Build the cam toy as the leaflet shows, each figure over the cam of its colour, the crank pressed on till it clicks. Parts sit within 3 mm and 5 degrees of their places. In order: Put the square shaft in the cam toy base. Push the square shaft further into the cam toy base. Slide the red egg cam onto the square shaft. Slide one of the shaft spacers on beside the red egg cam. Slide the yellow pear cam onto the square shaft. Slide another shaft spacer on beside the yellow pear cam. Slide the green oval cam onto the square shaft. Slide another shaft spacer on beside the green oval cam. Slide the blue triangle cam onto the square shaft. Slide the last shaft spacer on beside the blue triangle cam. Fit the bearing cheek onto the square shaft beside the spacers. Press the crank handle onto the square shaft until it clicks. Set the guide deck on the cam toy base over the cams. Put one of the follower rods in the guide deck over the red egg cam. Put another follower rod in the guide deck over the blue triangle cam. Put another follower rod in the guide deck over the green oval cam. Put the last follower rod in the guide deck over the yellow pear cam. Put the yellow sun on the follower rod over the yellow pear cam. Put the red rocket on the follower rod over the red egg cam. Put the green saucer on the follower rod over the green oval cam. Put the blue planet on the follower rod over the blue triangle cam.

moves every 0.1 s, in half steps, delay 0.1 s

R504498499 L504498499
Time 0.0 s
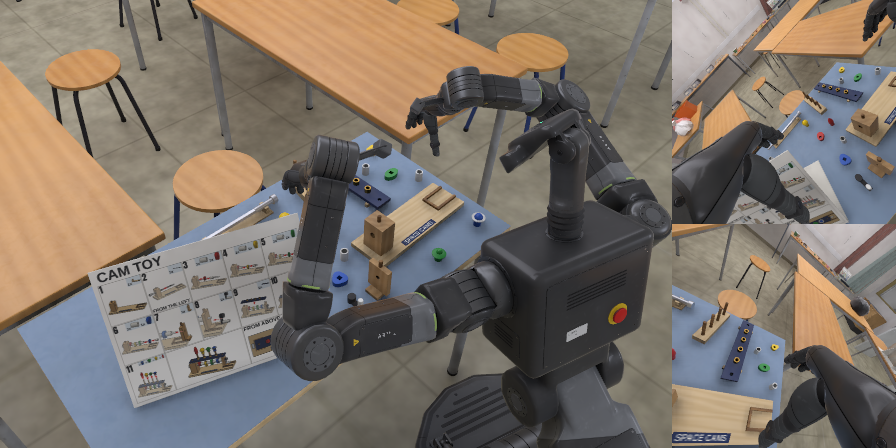C545 R551722539500600501455500589096t515488623i521606624m504606625r487607622l472604602e630703543 L489701457499600500544500410096t515512623i521394624m504394625r487393622l472396602e487710386

R503490497e503486495 L503490497
R505472495502500501500e511458487 L505474495502500501500e509474485
R504452493e519432477 L506456492e516450473
R507440494e518422473 L508444492e521432468
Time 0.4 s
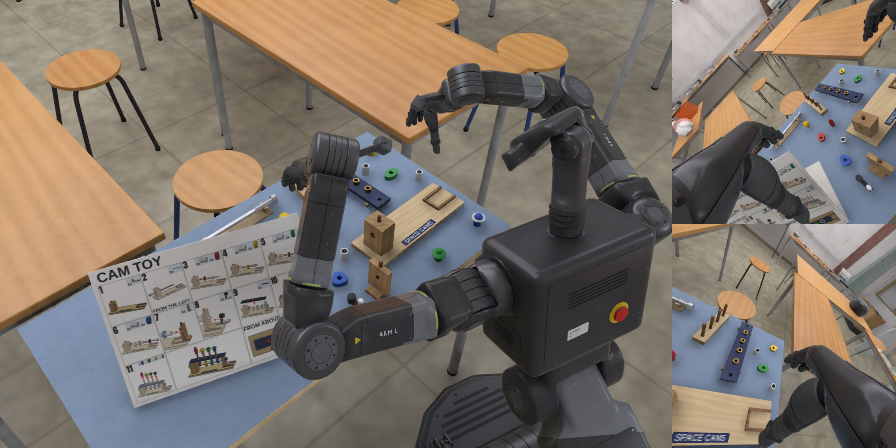C545 R551718538500600501455499589096t515488623i521606624m504606625r487607622l472604602e631699542 L489698457499600501544501410096t515512623i521394624m504394625r487393622l472396602e488708385

R505440497e516424473 L505442495e521424470
R502448501e512432474 L502446501e520426472
R501456504e509438477 L499452504e519430477
R501462504e508448482 L501460504e516440480
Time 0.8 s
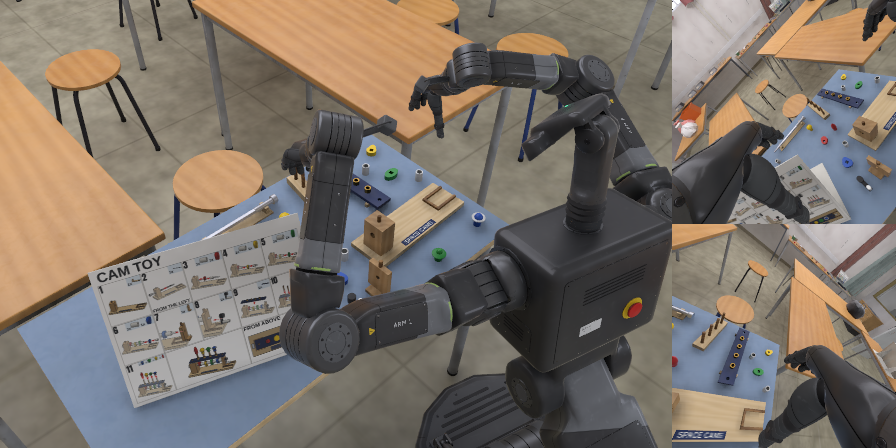C545 R551706537500600502455499589096t515488623i521606624m504606625r487607622l472604602e635683536 L490686456499600501544502410096t515512623i521394624m504394625r487393622l472396602e492692378

R500466502e506452482 L501464504500500500500e512446483
R500472502e506456484 L501470504e510448483
R501486504498500500500e505466488 L501482504500500500500e507462486
L500494502
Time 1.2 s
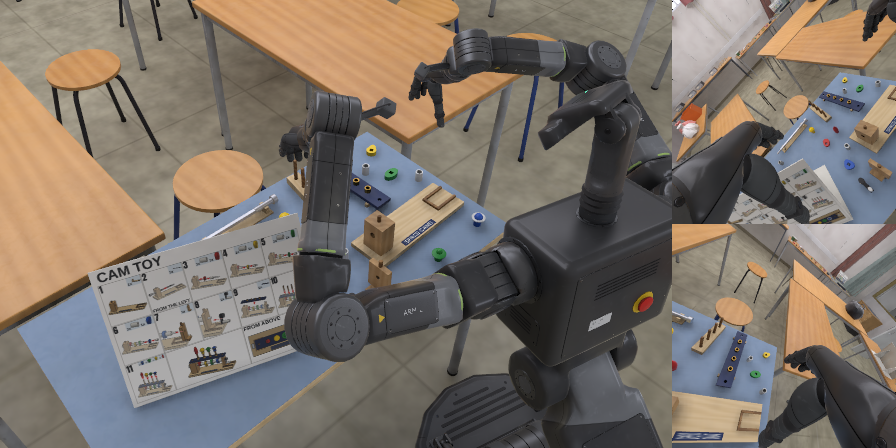C545 R551700538500600501455499589096t515488623i521606624m504606625r487607622l472604602e636673533 L489680457499600500544501410096t515512623i521394624m504394625r487393622l472396602e496679374

hold
L502498501500500500500
hold
hold
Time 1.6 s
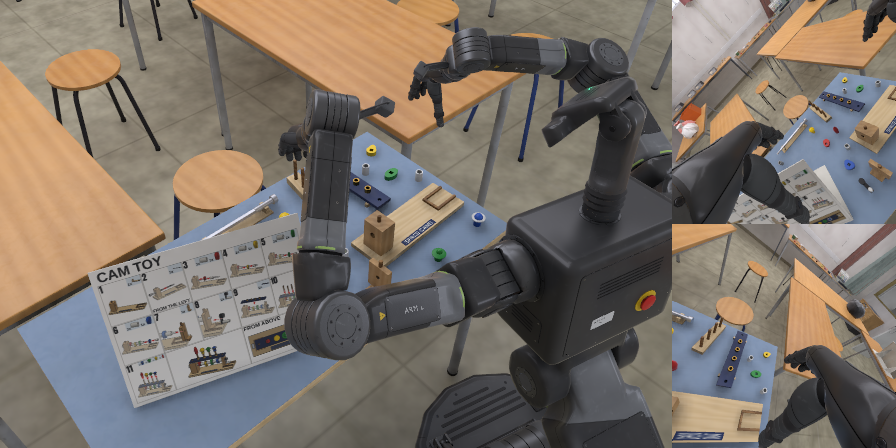C545 R551701539500600500455500589096t515488623i521606624m504606625r487607622l472604602e637671532 L489680457499600500544501410096t515512623i521394624m504394625r487393622l472396602e496677374

L503496497
L501498498
L497500497501500498500
R502498500 L493502496502500493500e497512497
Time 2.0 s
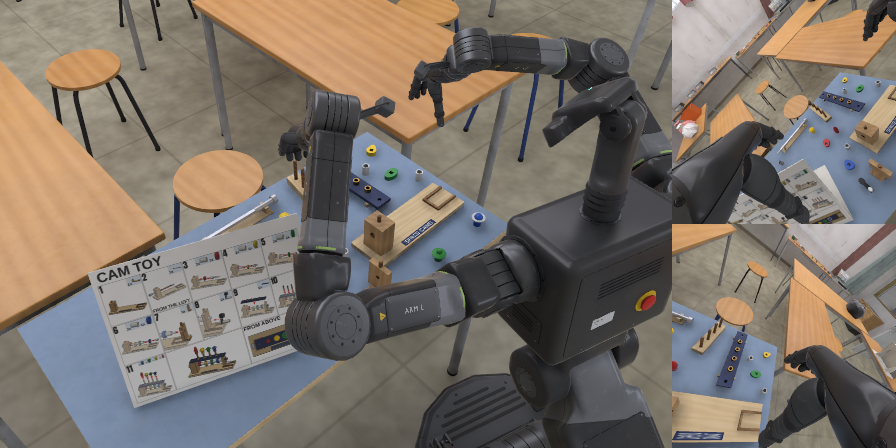C545 R551700539500600501455500589096t515488623i521606624m504606625r487607622l472604602e637671532 L489680457499600500544501410096t515512623i521394624m504394625r487393622l472396602e496677374

L488506495502502491500e497516495
L484510494503502489500e495522495
L480514495505502486500e491530498
L477518498506504484500e489538499
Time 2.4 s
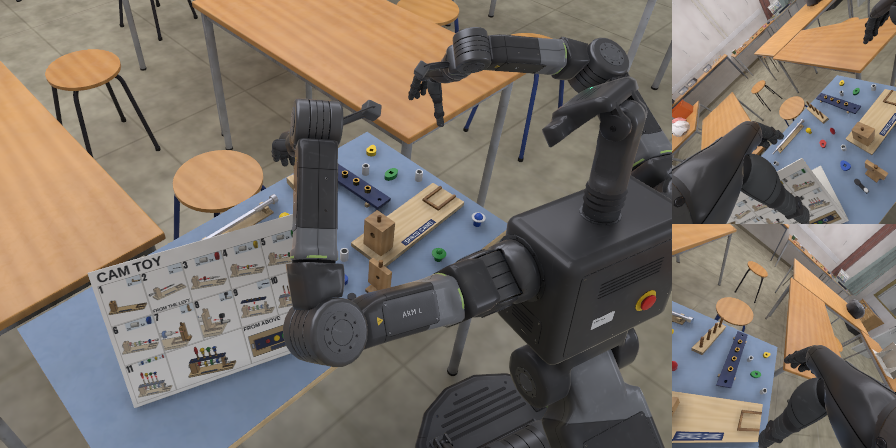C545 R551701539500600501455500589096t515488623i521606624m504606625r487607622l472604602e637671532 L486682456507600503543499410096t515512623i521394624m504394625r487393622l472396602e495681373

L475524500508506483500e486542503
L474528504510508481500e485546506
L476530510509510479500e483546513
L477534516509512479500e482544519
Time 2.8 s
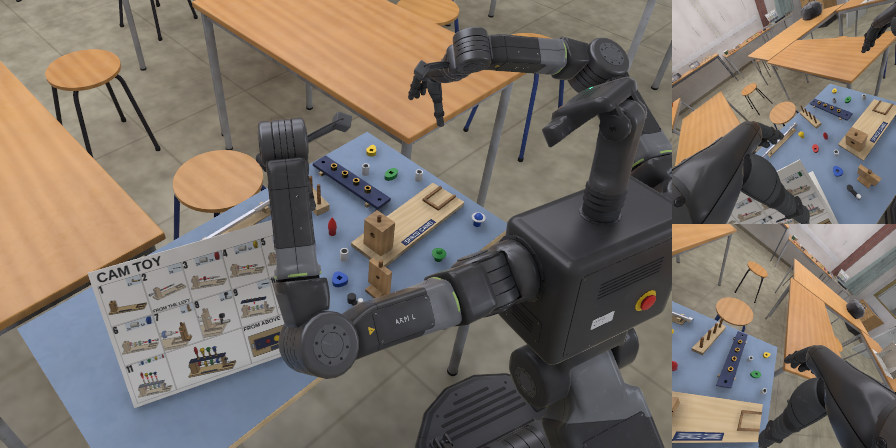C545 R551700539500600501455499589096t515488623i521606624m504606625r487607622l472604602e637671532 L481688457520598508539500408096t515512623i521394624m504394625r487393622l472396602e492689373

L479536524509514479500e480546526
L484538533509516479500e477546533
L488538542507518480500e477542541
L496536550508520482500e477536547
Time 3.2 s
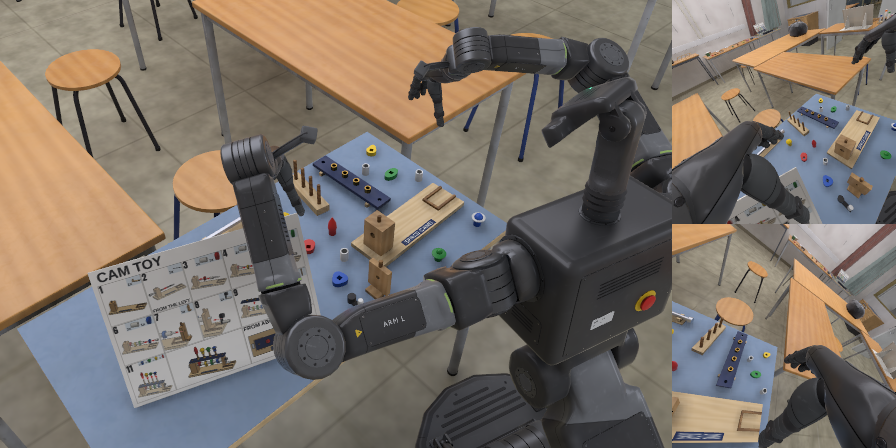C545 R551701539500600501455499589096t515488623i521606624m504606625r487607622l472604602e637671532 L477696463536592511529500404096t515512623i521394624m504394625r487393622l472396602e488699378

Re497496497 L502532557508522483500e480526550
L507526562507522488500e479516555
L511520567506524490500e482510560
L516518570505524495500e483502564
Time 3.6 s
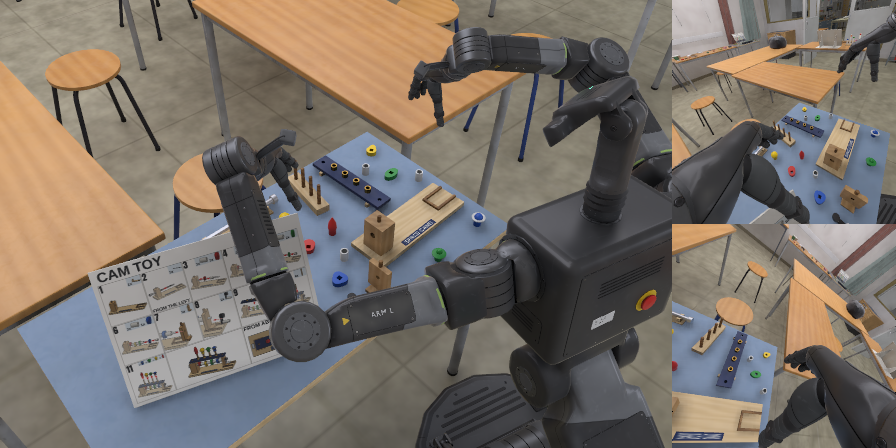C545 R551701539500600501455500589096t515488623i521606624m504606625r487607622l472604602e637671532 L477703475548587509513503401096t515512623i521394624m504394625r487393622l472396602e484705389

L520512571503522497500e487494563
L523506568502522500500e491486562
L524500564501520504500e493476562
L523496560501518506500e496474559
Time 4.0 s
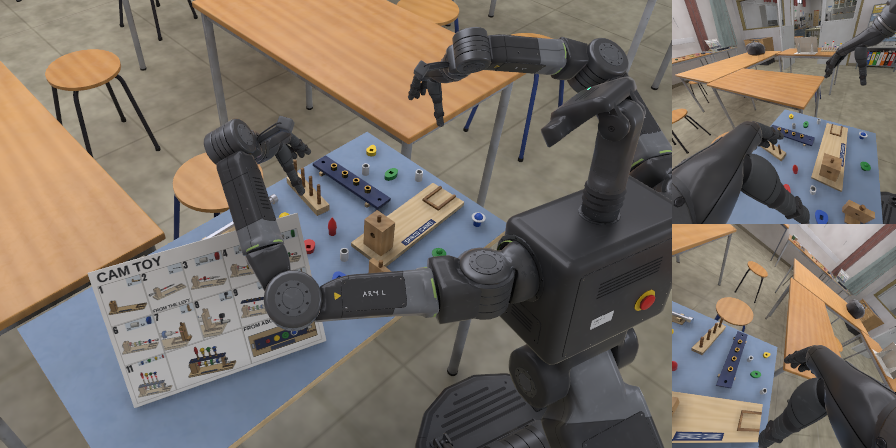C545 R551700539500600501455499589096t515488623i521606624m504606625r487607622l472604602e637671532 L481706490551586502496504400096t515512623i521394624m504394625r487393622l472396602e481704403

L522492554500516508500e499466554
L520488548500514510500e502460547
L517486543501512512500e504462542
L515484535499510513500e505460538
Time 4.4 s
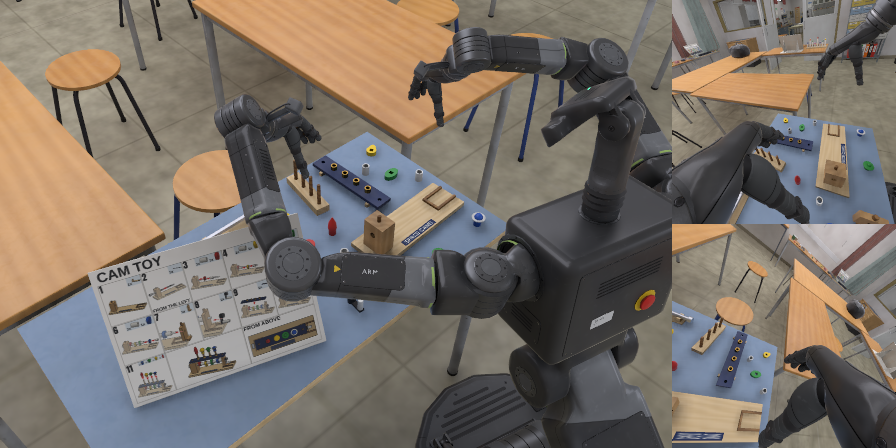C545 R551701539500600501455500589096t515488623i521606624m504606625r487607622l472604602e637671532 L484705501545589496484504401096t515512623i521394624m504394625r487393622l472396602e481697414

L512482530499508513500e508462531
L508482523499506513500e506468525
Re498500499 L505482519500504510500e507468521
L503486514500504508500e508470516
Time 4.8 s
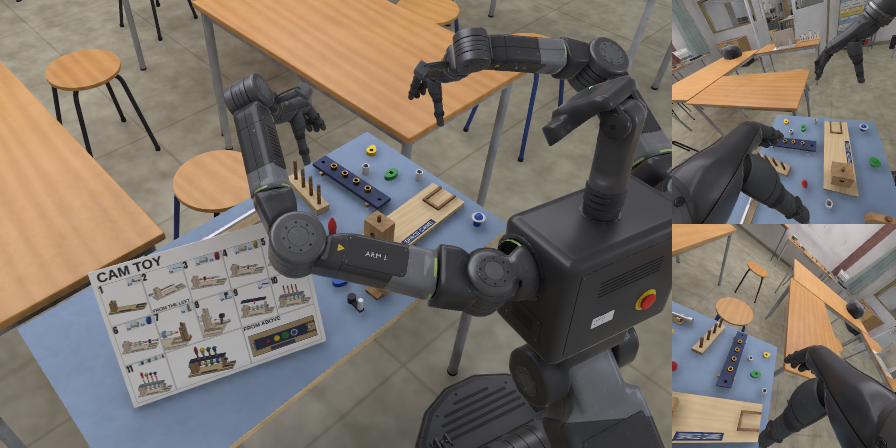C545 R551700539500600501455499589096t515488623i521606624m504606625r487607622l472604602e637671532 L485701507537593493478501402096t515512623i521394624m504394625r487393622l472396602e482689421

L503486512500502508500
L504486507
L505494503501500504500
hold
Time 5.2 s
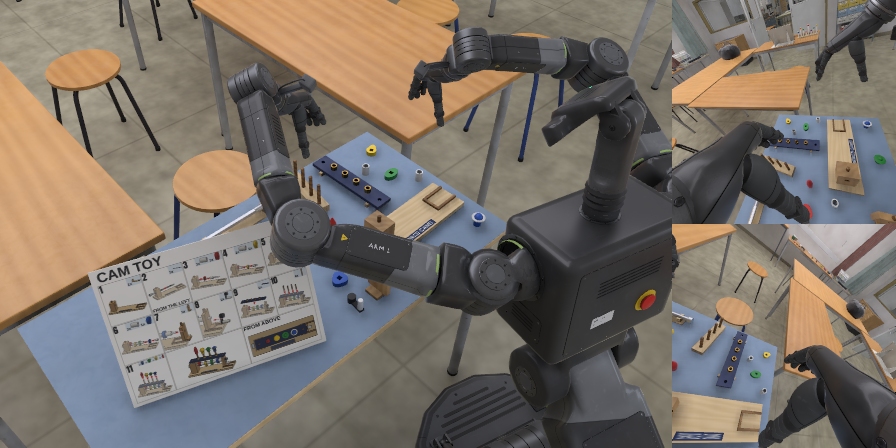C545 R551700539500600501455499589096t515488623i521606624m504606625r487607622l472604602e637671532 L485700509533594492477500403096t515512623i521394624m504394625r487393622l472396602e483684424

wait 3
L503496497
L505494497
hold
hold
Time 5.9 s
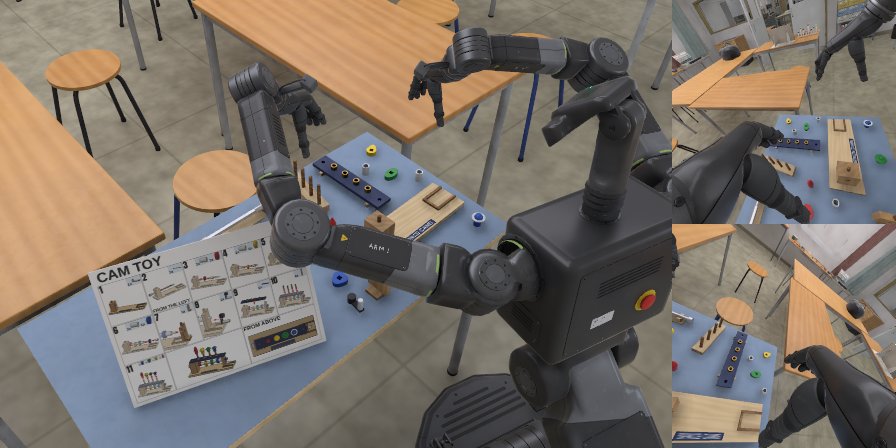C545 R551701539500600501455500589096t515488623i521606624m504606625r487607622l472604602e637671532 L485699509532594493477500403096t515512623i521394624m504394625r487393622l472396602e483684424

hold
R542500518499498502500 L530528495503510505500t500496501i500504501m500504500r500505500l500503502
R582502537496498507500 L553558491505520511500t500490501i500510501m500510500r500510500l500507504
R603504548494498510500 L567574489506526515500t500489501i500512501m500512500r500512500l500509505e492526469
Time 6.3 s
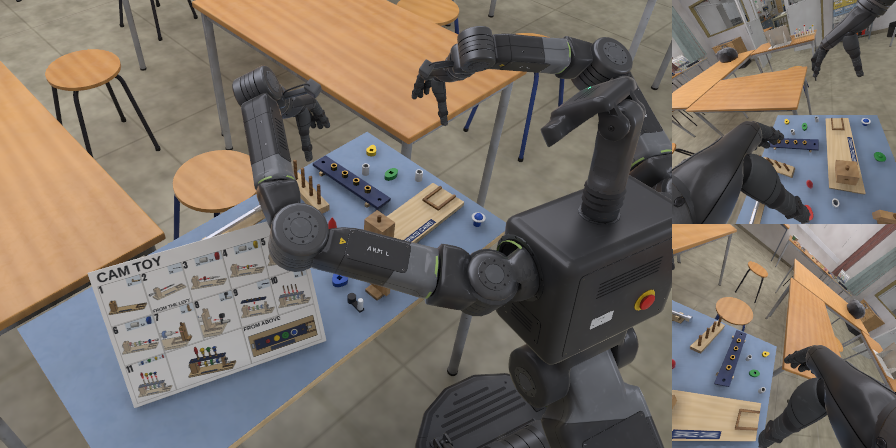C545 R555701541499600500455500589096t515488623i521606624m504606625r487607622l472604602e640672533 L488704509530595493473501404096t515510624i521397625m504396625r488396622l472397603e483685423

R602506546494498510500 L568574491508526515500t500487500i500512500m500512500r500512500l501509504e493522473
R598506545494498510500 L565574488510526514500t500496500i500501500m500501500r500506500l501505502
R594504545494498510500 L564574486509524512500t500482500i500509500m500505500r500506500l500505502
R594504546494496510500 L567570487509524512500t500497500i500504500m500504500l500501500
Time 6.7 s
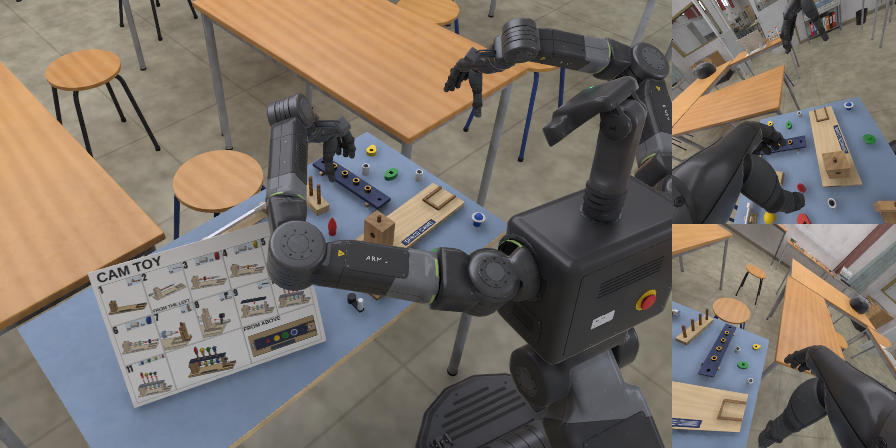C545 R576702551492600496453500588096t515488623i521606624m504606625r487607622l472604602e663678539 L501719507518598493455502411074t515497624i521408626m504407625r488409622l473407608e482691417

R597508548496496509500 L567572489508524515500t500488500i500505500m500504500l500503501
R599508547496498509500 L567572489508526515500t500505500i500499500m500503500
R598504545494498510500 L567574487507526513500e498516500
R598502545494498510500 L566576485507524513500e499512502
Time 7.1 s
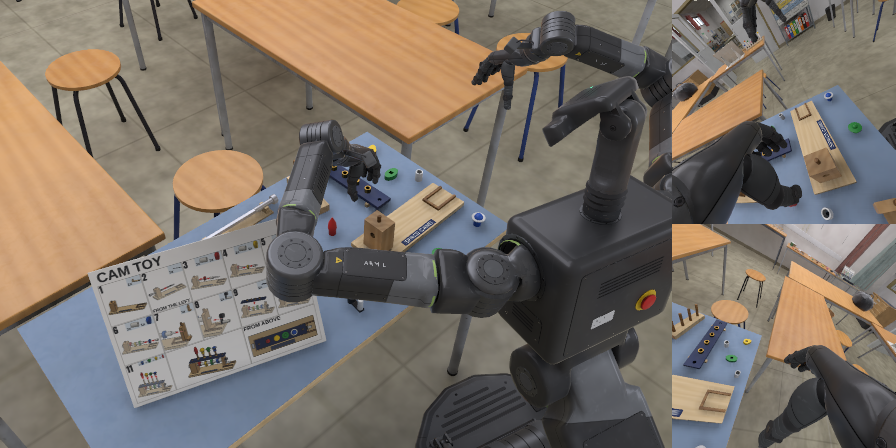C545 R595704561485599492452499587096t515488623i521606624m504606625r487607622l472604602e685686539 L514735505507600497439502420062t515489625i521413626m504412625r488412622l473413610e481695415

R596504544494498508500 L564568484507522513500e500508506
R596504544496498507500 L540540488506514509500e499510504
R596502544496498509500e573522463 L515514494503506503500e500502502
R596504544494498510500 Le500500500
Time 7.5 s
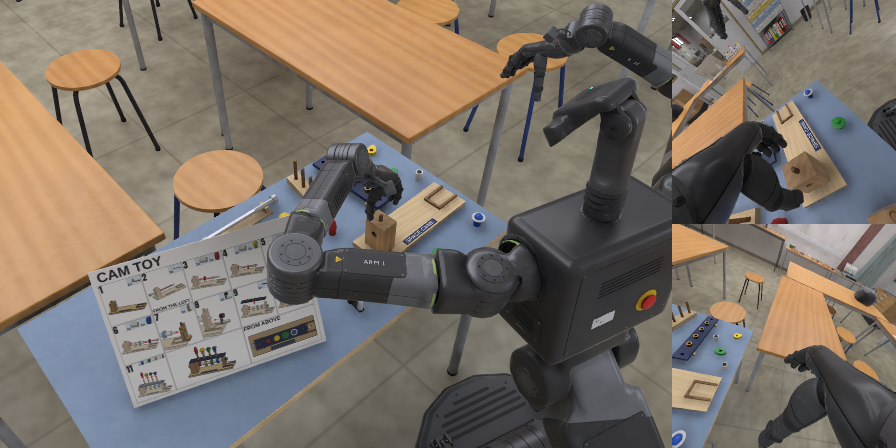C545 R615705570479597488450499587096t515488623i521606624m504606625r487607622l472604602e702693533 L524747503499600501430500429065t515493625i521413626m504413625r488412622l473413610e481697416

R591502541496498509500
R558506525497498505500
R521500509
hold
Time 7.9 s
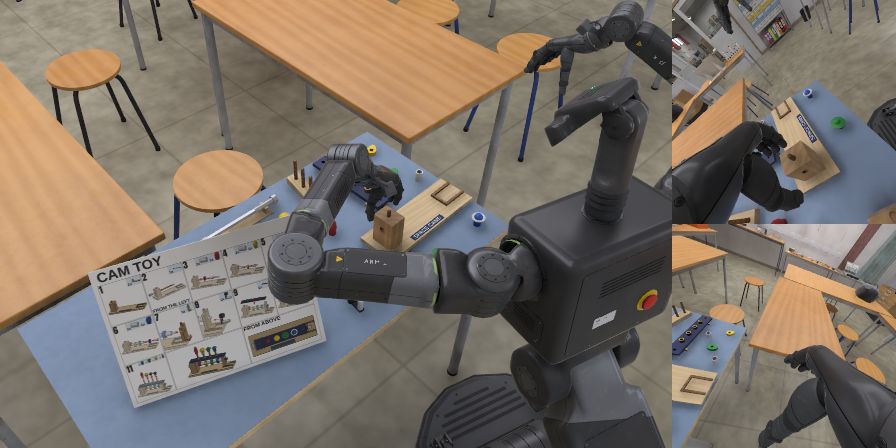C545 R630706577474595485449499586096t515488623i521606624m504606625r487607622l472604602e713696526 L524747503499600501430500429065t515493625i521413626m504413625r488412622l473413610e481697416

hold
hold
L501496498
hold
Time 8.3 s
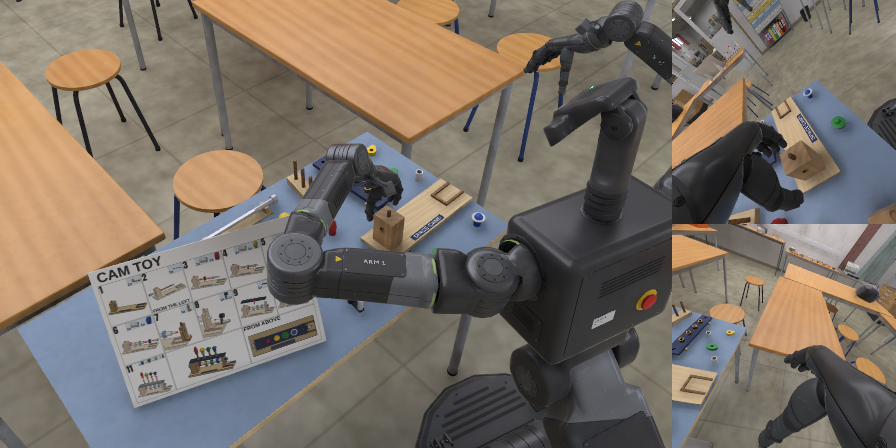C545 R629706577474595485449499586096t515488623i521606624m504606625r487607622l472604602e713696526 L524747503500600501430500429065t515493625i521413626m504413625r488412622l473413610e481697416

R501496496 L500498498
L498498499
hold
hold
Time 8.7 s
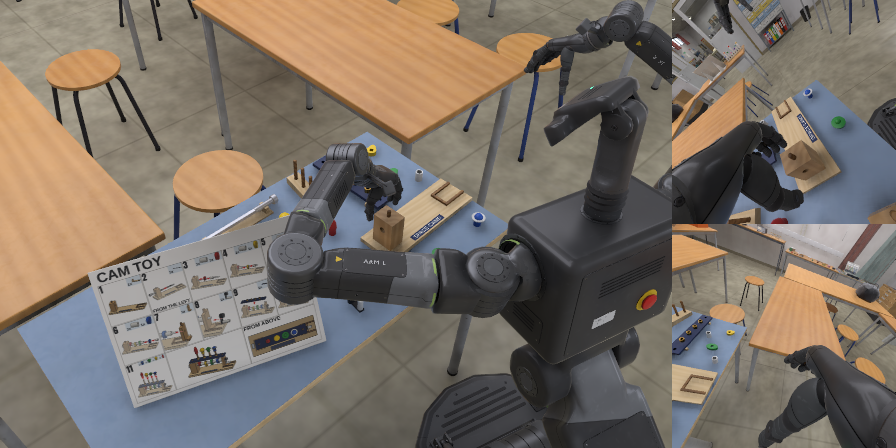C545 R630706577474595485449499586096t515488623i521606624m504606625r487607622l472604602e713696526 L524747503500600501430500429065t515493625i521413626m504413625r488412622l473413610e481697416

hold
R469524500501502498500t500505501i500495501m500494500r500495500l500496502 L470468503496488493500
R436550502504502493500t500511501i500489501m500489500r500489500l500492504 L438438509492476485500
R418566502504500491500t500511501i500488501m500488500r500488500 L421424514492470484500
R418564502506502492500t500513500i500488500m500488500r500488500l500495502 L419424514490470484500
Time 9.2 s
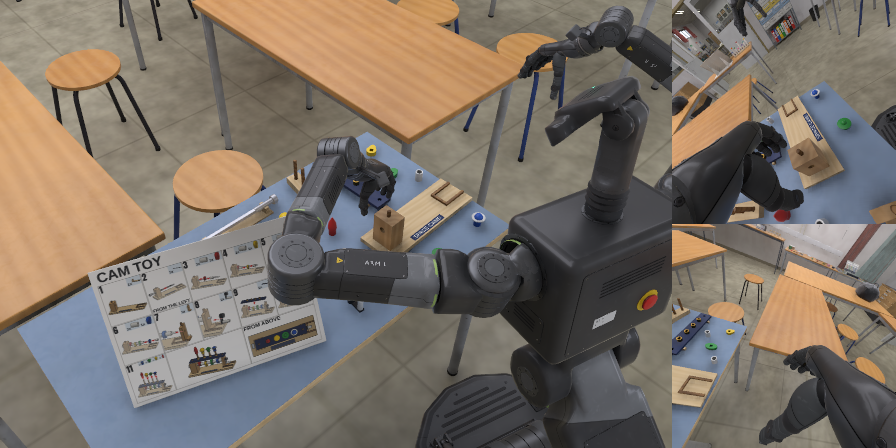C545 R624711577476596487449500586091t515493624i521599626m504600625r488601622l472600604e710697529 L518741504504600498436501423065t515493625i521413626m504413625r488412622l473413610e481697414

R422564501506502492500t500512500i500489500m500488500r500488500l501494503 L421422514490470484500
R424564501506502492500t500512500i500489500m500488500r500488500l501490503 L423422515492472484500
R422564503504502493500t500512500i500489500m500488500r500488500l500486502 L425422515492472484500
R421566505504502491500t500511500i500489500m500488500r500488500l500485501 L425424513490470484500e504472526
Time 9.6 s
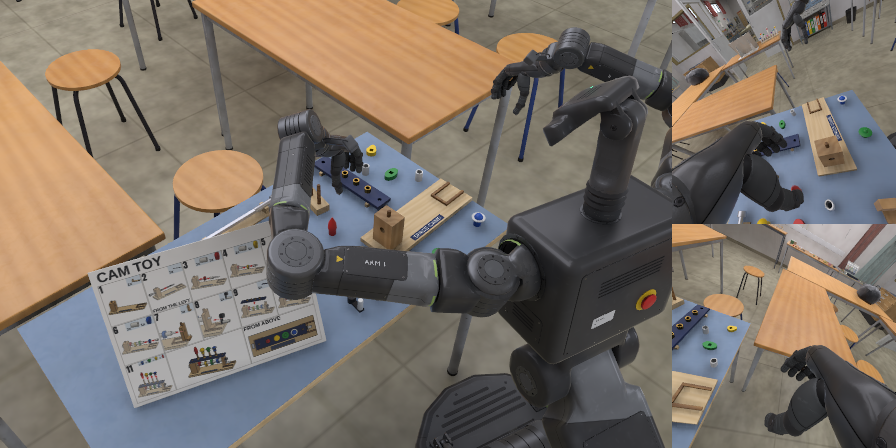C545 R607725578482598490450500587060t515509624i521584626m504585625r488585622l473591608e699700535 L502725507518598494454503411065t515494625i521413626m504413625r488412622l473413610e481694415

R419564504506502490500t500510500i500488500m500488500r500488500l500488500 L422422511490470484500e510466531
R418564502506502492500t500508500i500494500m500495500r500495500l500495500 L428428510490472486500
R418566502506502492500t500502500i500496500m500496500r500496500l500495500 L456452505494482491500
R427560504506502492500t500503500
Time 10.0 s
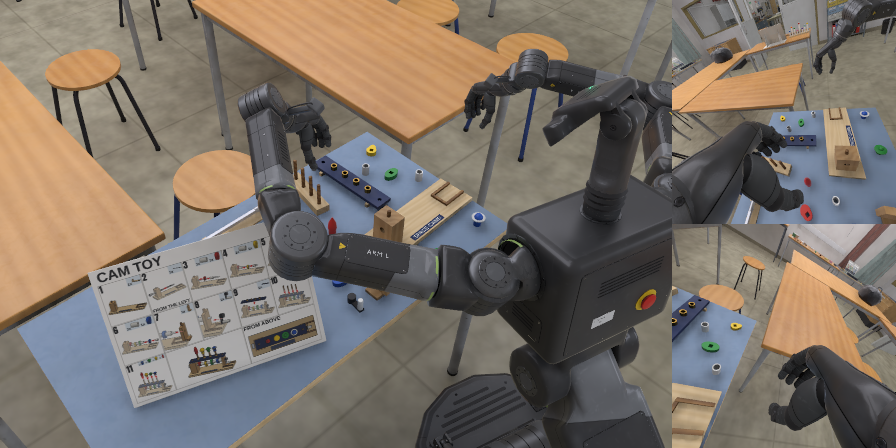C545 R590739580489599493451500587034t515521625i521571626m504571625r488571622l473575609e683703541 L486710509531595492474501404066t515494625i521413626m504413625r488412622l473413610e482688421

R455536501t500506499i500495499m500497499
Rt500502500i500499500m500499500
hold
R506498499i500502500 L504496499
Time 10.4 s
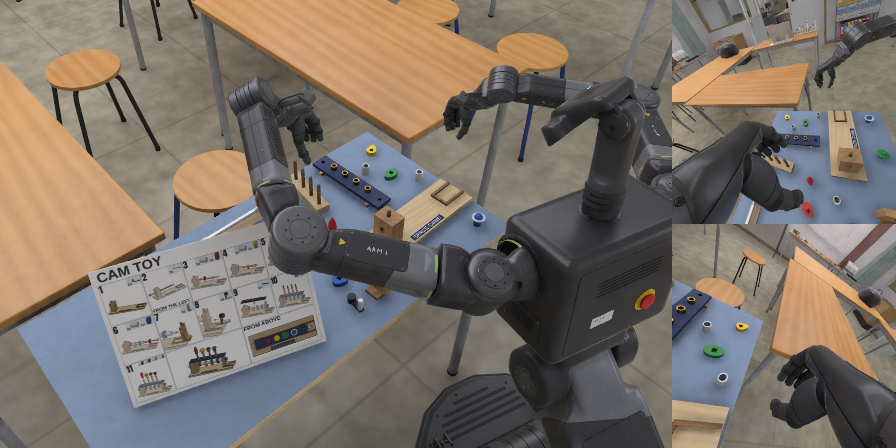C545 R579748580492600496452500588027t515526624i521567625m504569625r488570622l472572609e672706543 L484708510533594492476500403066t515494625i521413626m504413625r488412622l473413610e483687422

hold
hold
hold
R502496500 L502500501
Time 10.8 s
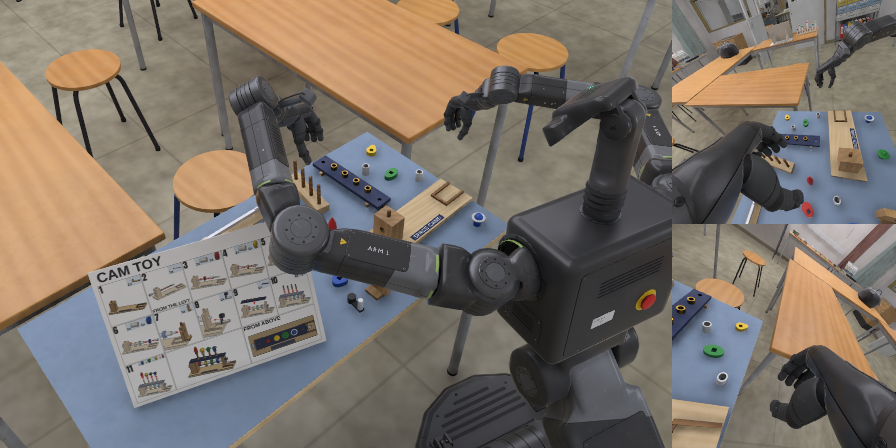C545 R580748580492600496452500588029t515525624i521569625m504569625r488570622l472572609e672706543 L484707510532594492476500403066t515494625i521413626m504413625r488412622l473413610e483687422

hold
R502498501
hold
hold
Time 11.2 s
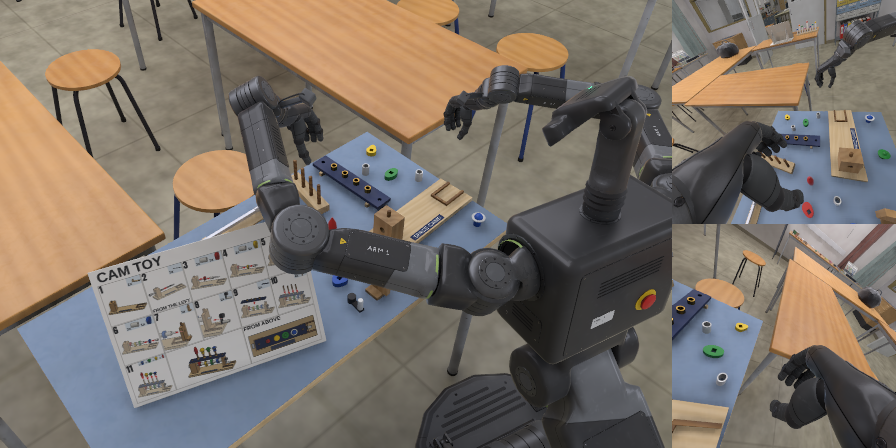C545 R580748580492600496452500588029t515525624i521569625m504569625r488570622l472572609e672706543 L484708510532594492476500403066t515494625i521413626m504413625r488412622l473413610e483687423

hold
Rt500499500i500502501m500501500
Rt500491501i501511502m500506501r500495498l500499500
Rt500478502i501520502m501518502r501479485l503486495
Rt500469499i502529499m502529501r502473467l507470480
Rt500473497i502525497m502529499r502478454l506470462
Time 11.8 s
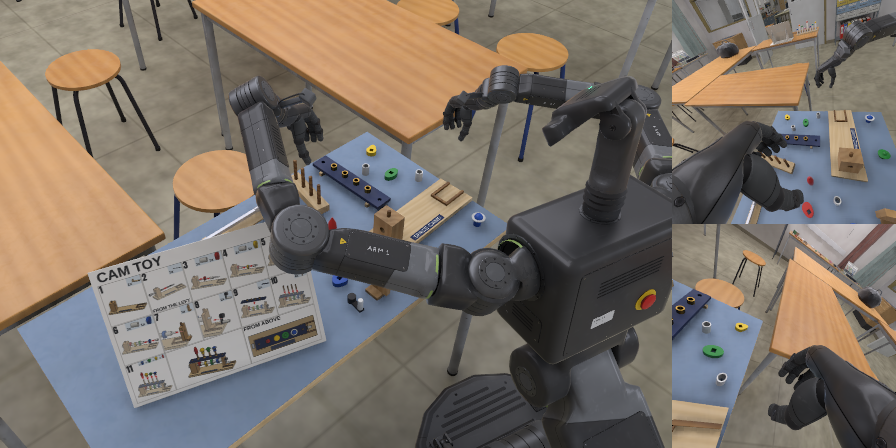C545 R580748581492600496452500588049t515515626i522581627m504576627r488561617l473568608e672706543 L484708510532594492476500403066t515494625i521413626m504413625r488412622l473413610e483687423

Rm501519498r501493464l505485461
Rr501498483l500497473
Rm500503499l500500490
Rr500500498
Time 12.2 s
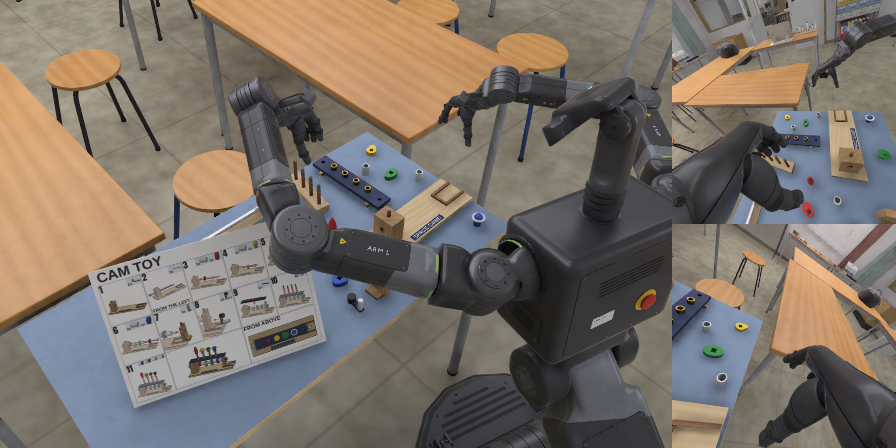C545 R580748581492600496452500588096t515489623i524605624m506605626r490540570l479539565e672706543 L484708510532594492476500403066t515494625i521413626m504413625r488412622l473413610e483687423

R502492500r500501496l500500497 L507490496
R502478500l500500498e497478495 L509476494e500512506
R501458498l500500498e495462489 L508458492e501510514
R501444498502500501500e494450485 L505446495502500500500e505498521
